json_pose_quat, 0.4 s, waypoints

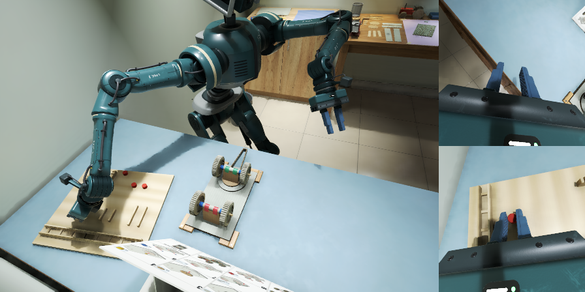R 63 -822 40, -56 -44 -70, -61 79 0, 17. L 553 -82 162, 61 -35 -71, -50 -87 0, 32. Base. Camera 744 -764 712, -54 48 -69, 71 69 -9
{"right": {"position": [0.063, -0.822, 0.040], "rotation": [0.363, 0.298, -0.874, 0.126], "gripper": 0.017}, "left": {"position": [0.553, -0.082, 0.162], "rotation": [0.099, 0.893, -0.237, 0.369], "gripper": 0.032}, "base": [0.000, 0.000, 0.000]}

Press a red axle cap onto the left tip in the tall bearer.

{"right": {"position": [0.095, -0.773, 0.083], "rotation": [0.330, 0.312, -0.883, 0.116], "gripper": 0.000}}
